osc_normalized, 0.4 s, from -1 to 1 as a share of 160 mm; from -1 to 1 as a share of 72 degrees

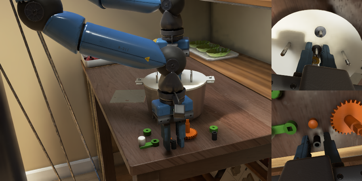R 375 -287 17, 0 -1 -100, 100 1 0, 28. L 447 -117 132, 0 0 -100, -92 39 0, 19. Base. Camera 129 -961 447, 21 91 -36, 96 -25 -8

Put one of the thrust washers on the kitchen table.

[0.000, 0.000, 0.000, 0.000, 0.000, 0.000, 0.41, 0.002, -0.001, 0.033, 0.000, 0.000, 0.000, 1.00, 0.000, 0.000, 0.000]
